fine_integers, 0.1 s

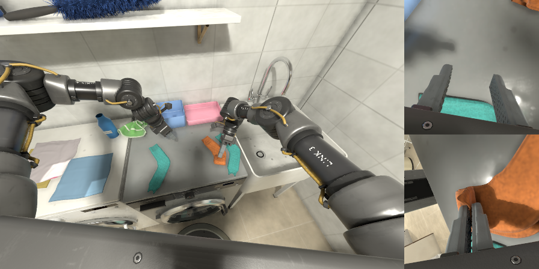R 507 -54 337, -61 27 -75, 78 3 -63, 4. L 556 207 421, 23 -25 -94, -73 -69 0, 48. Base. Head 5 50. Camera 127 8 947, 64 6 -77, 9 -100 0
50736,-5399,33703,-17908,-16685,3693,387,55599,20721,42119,27218,-11739,4778,4798,0,0,0,889,8713

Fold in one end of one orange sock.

50498,-5412,33953,-17900,-16680,3694,1987,55593,20684,42136,27222,-11741,4778,4798,-2,0,-4,885,8714
